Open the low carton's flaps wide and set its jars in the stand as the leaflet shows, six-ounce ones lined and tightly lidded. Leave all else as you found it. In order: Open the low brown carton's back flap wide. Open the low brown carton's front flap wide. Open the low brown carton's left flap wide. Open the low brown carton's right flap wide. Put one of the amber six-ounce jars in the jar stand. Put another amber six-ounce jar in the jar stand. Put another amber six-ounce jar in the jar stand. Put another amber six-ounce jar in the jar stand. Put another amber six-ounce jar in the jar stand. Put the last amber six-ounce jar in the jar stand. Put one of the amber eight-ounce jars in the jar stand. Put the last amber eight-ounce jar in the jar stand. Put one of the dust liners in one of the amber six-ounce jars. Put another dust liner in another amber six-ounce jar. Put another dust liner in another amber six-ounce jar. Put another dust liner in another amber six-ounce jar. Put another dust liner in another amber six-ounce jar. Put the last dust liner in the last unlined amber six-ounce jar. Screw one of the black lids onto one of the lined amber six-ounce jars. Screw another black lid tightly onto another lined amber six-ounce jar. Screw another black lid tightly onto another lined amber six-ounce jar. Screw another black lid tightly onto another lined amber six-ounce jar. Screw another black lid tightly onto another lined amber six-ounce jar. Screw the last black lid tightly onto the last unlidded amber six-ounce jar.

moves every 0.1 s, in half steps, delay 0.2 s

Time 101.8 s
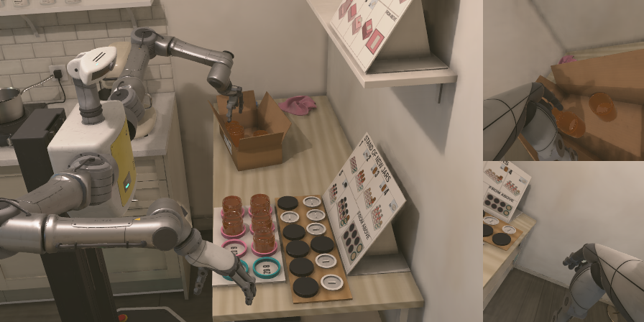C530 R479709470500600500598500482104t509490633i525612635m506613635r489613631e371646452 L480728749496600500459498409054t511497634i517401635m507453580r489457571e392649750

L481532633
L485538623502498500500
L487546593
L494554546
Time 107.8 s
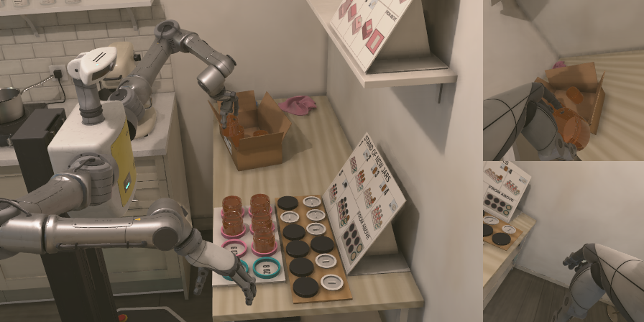C530 R479709470500600500598500482104t509490633i525612635m506613635r489613631e371646452 L478711688496600501456499410041t512488634i517410635m507451568r489454560e433638735

L499516360498502500500t502464493e623472373
L499520362498504502500t502464493i503536492e607462356
L499522362t502464492e592468348
L499522364498502500500t502464492e580488351
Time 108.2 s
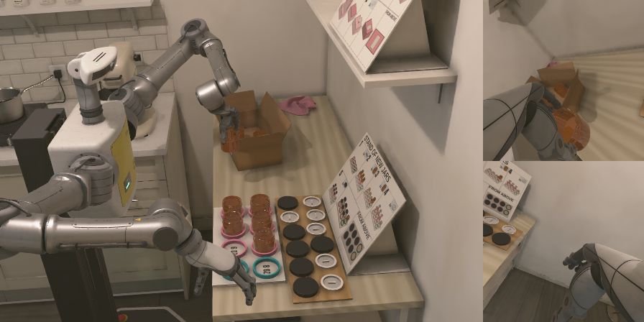C530 R479709470500600500598500482104t509490633i525612635m506613635r489613631e371646452 L478713659496600501454499411041t512488634i517410635m507451568r489454560e459632710

L499524364498502500500t502464492e570508353
L499524364t502464492
L499524362498504500500t502464493
L499524364t502465493i503535493
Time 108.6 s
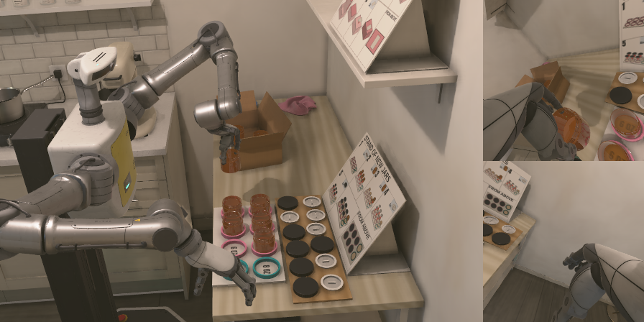C530 R479709470500600500598500482104t509490633i525612635m506613635r489613631e371646452 L479718631495600502453499412041t512488634i517410635m507451568r489454560e474632680

L497524362t502465493e512506353
L499526364496502500500t502465493e496500354
L499524362t502465493
L499532374496504498500t502465493
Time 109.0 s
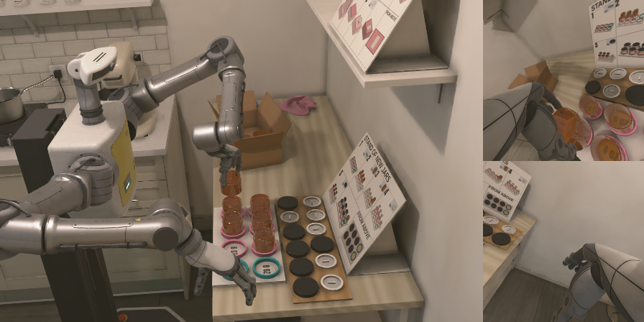C530 R479709470500600500598500482104t509490633i525612635m506613635r489613631e371646452 L480723603495600502452500412041t512488634i517410635m507451568r489454560e478634650

L498550392t502465493
L497572424t502465493
L498588460t502465493
L500588488t501465493
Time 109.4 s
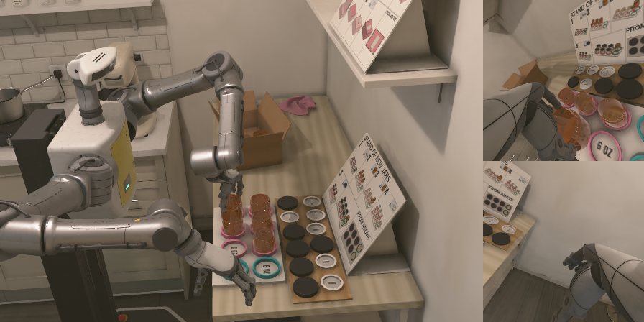C530 R479709470500600500598500482104t509490633i525612635m506613635r489613631e371646452 L480731578495600502450499413041t512488634i517410635m507451568r489454560e477643628

L498576498t501465493
L496550502t501465493
L496524502t501465493
Lt501465493
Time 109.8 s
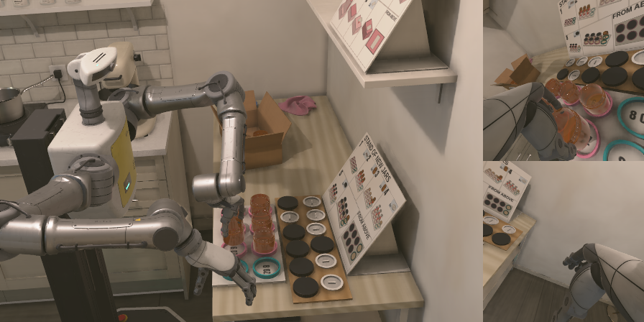C530 R479709470500600500598500482104t509490633i525612635m506613635r489613631e371646452 L480747575495600501450499413041t512488634i517410635m507451568r489454560e478654624

L498498502500500500500t501465493
Lt501465493
Lt501465493
Lt501465493
Lt501465493
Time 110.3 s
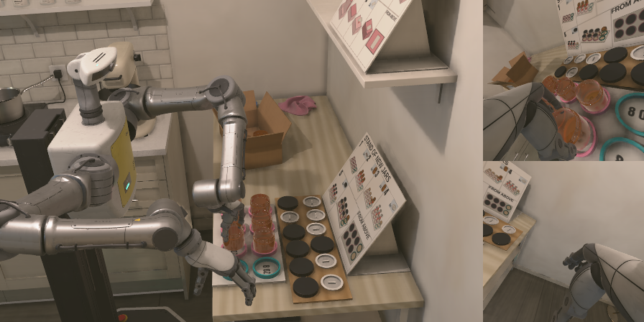C530 R479709470500600500598500482104t509490633i525612635m506613635r489613631e371646452 L480749575495600501450499413041t512488634i517410635m507451568r489454560e478654624

L496500504t501465493
Lt501465493
Lt501465493
Lt501465493
Lt501465493
Lt501465493
L498508504500500502500t501465493
L498518504t501465493
L498524504t501465493
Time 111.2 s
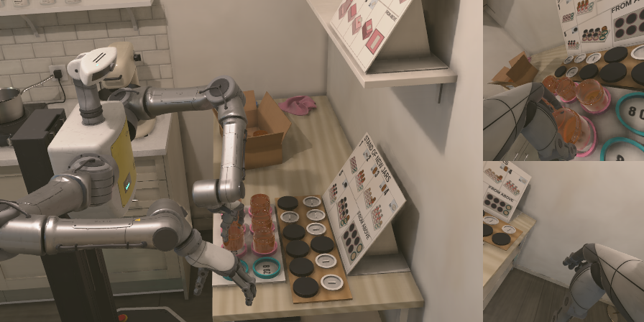C530 R479709470500600500598500482104t509490633i525612635m506613635r489613631e371646452 L480749575495600501450498413041t512488634i517410635m507451568r489454560e479655624

L498524502t501465493
L498522502t501465493
L498520502t501465493
L498512502t501465493
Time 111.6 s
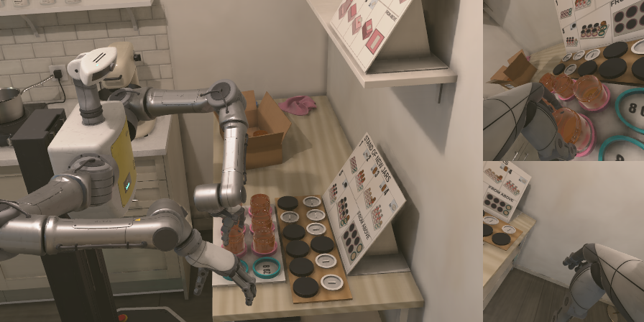C530 R479709470500600500598500482104t509490633i525612635m506613635r489613631e371646452 L480755576494600501450498413041t512488634i517410635m507451568r489454560e479659623

Lt501465493
Lt501465493
Lt501465493
Lt500473496i502527496
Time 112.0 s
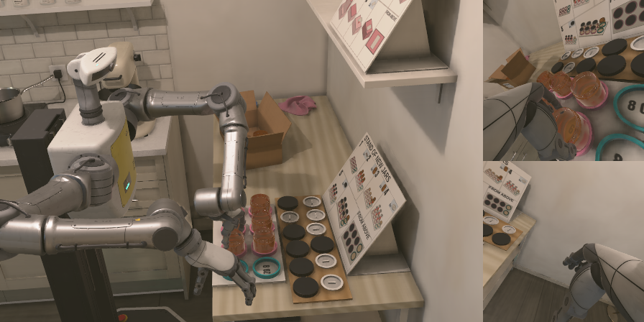C530 R479709470500600500598500482104t509490633i525612635m506613635r489613631e371646452 L480757576494600501450498413043t512489634i517410635m507451568r489454560e479660623

Lt500491500i501509500
Lt500501500i500499500
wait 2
Lt500501500i500499500
Lt500502500i500498500
Lt499506500i500494500m500501504r500501503
Lt499506500i500493500m500502507r500502506
Li499496500m500502508r500502508
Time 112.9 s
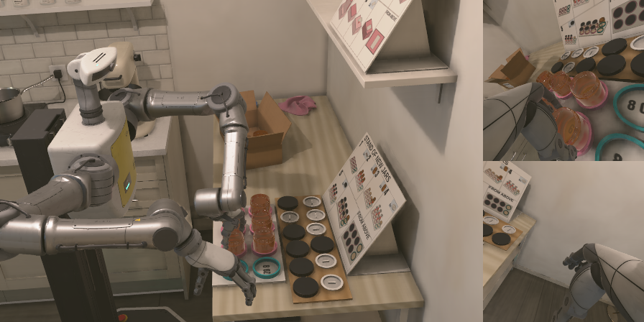C530 R479709470500600500598500482104t509490633i525612635m506613635r489613631e371646452 L480757576494600501450498413047t512492634i517406635m507451568r489454560e479660623

L498494502i500499500m500500507r500501506
L498474502m500500505r500501505
L498452508
L504438540m500500502r500500502
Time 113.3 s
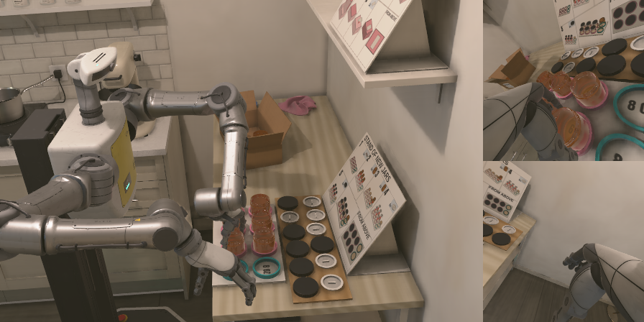C530 R479709470500600500598500482104t509490633i525612635m506613635r489613631e371646452 L480755576494600501450498413054t511497634i516401635m507453578r489456569e479658623

L509436578
L516446609
L521458627
L521464633502498498500e502452616
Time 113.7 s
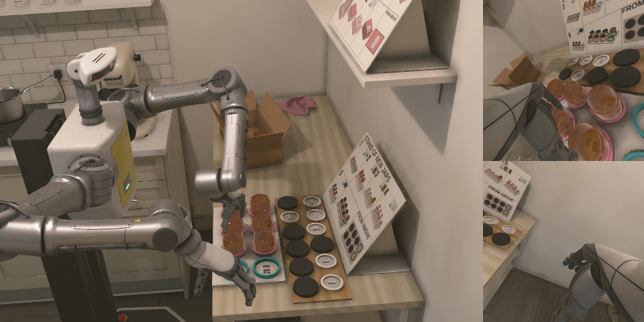C530 R479709470500600500598500482104t509490633i525612635m506613635r489613631e371646452 L482743589495600500450498413054t511497634i517401635m507453580r489456571e481648638

L519464633e492452616
L519464633502498498500e485460623
L521466633e475464627
L521466633502498498500
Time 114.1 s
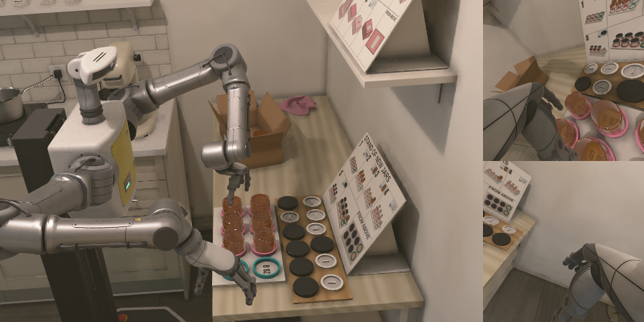C530 R479709470500600500598500482104t509490633i525612635m506613635r489613631e371646452 L486736616496600500451498413054t511497634i517401635m507453580r489456571e479638663

L519464635
L519466635502498498500
L521466635
L521466635502498498500e424480619
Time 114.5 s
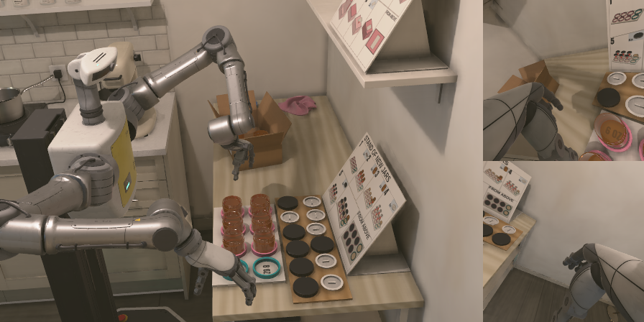C530 R479709470500600500598500482104t509490633i525612635m506613635r489613631e370646452 L490730639497600500451499413054t511497634i517401635m507453580r489456571e473633684

L519466635e416484613
L519470633500498498500e412496607
L521476635500498496500e410508601
L521486639e411516589
